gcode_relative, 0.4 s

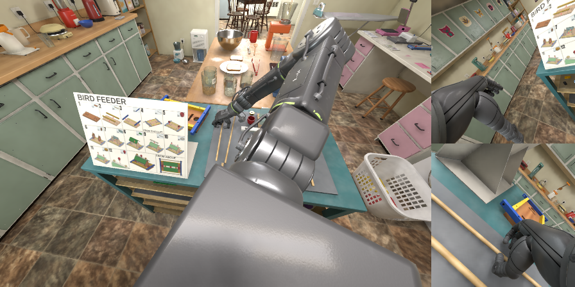R 323 -527 23, 0 0 -100, 93 37 0, 12, tips 14 22 91, 15 56 91, 5 37 62, -9 34 55, -17 33 50. L 532 171 192, 25 -6 -97, -93 25 -26, 81, tips 13 10 103, 18 -89 104, 3 -90 105, -11 -90 102, -24 -88 86. Base. Head -60 52. Camera 90 -66 557, 31 -53 -79, -87 -50 0

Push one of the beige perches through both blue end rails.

T1 G91 G1 X-0.5 Y-0.6 Z-3.0 A0.0 B0.0 C0.0 S12.5
